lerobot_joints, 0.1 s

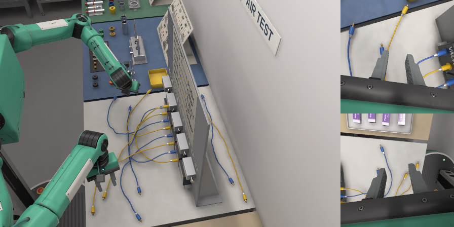R joints 102 71 -105 131 -97 91 -44, 433 -349 333, 5 -16 -99, -97 -25 -1, 40. L joints 69 39 -91 104 47 -98 130, 583 249 177, 24 43 -87, 88 -47 1, 31. Torso joints 830. Base. Camera 540 -935 1355, 13 64 -76, 98 -19 0
{"right_j1.pos": 101.8, "right_j2.pos": 71.1, "right_j3.pos": -105.0, "right_j4.pos": 131.5, "right_j5.pos": -97.0, "right_j6.pos": 91.4, "right_j7.pos": -44.4, "right_grip.pos": 37, "left_j1.pos": 68.5, "left_j2.pos": 39.3, "left_j3.pos": -91.2, "left_j4.pos": 104.4, "left_j5.pos": 46.7, "left_j6.pos": -98.2, "left_j7.pos": 129.8, "left_grip.pos": 28, "t1.pos": 829.8, "forward.pos": 0.0, "left.pos": 0.0, "turn_left.pos": 0.0}

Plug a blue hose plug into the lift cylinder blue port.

{"right_j1.pos": 101.8, "right_j2.pos": 71.1, "right_j3.pos": -105.0, "right_j4.pos": 131.5, "right_j5.pos": -97.0, "right_j6.pos": 91.4, "right_j7.pos": -44.4, "right_grip.pos": 37, "left_j1.pos": 65.3, "left_j2.pos": 39.4, "left_j3.pos": -89.9, "left_j4.pos": 102.2, "left_j5.pos": 47.6, "left_j6.pos": -99.8, "left_j7.pos": 136.4, "left_grip.pos": 23, "t1.pos": 829.7, "forward.pos": 0.0, "left.pos": 0.0, "turn_left.pos": 0.0}
